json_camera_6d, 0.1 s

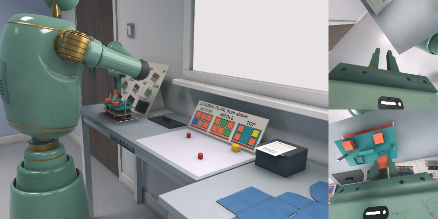R -246 -100 1608, 0 97 24, -58 -20 79, 24. L -431 -187 1859, 1 97 25, -27 25 -93, 20. Base. Camera 441, 0 -97 -25
{"right": {"position": [-0.246, -0.100, 1.608], "rotation": [-0.813, 0.140, -0.565, -0.582, -0.198, 0.789], "gripper": 0.024}, "left": {"position": [-0.431, -0.187, 1.859], "rotation": [0.963, 0.063, -0.262, -0.270, 0.245, -0.931], "gripper": 0.020}, "base": [0.000, 0.000, 0.000]}

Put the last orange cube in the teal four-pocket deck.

{"right": {"position": [-0.246, -0.098, 1.613], "rotation": [-0.815, 0.141, -0.561, -0.579, -0.208, 0.788], "gripper": 0.016}, "left": {"position": [-0.431, -0.187, 1.858], "rotation": [0.963, 0.063, -0.262, -0.269, 0.246, -0.931], "gripper": 0.020}, "base": [0.000, 0.000, 0.000]}
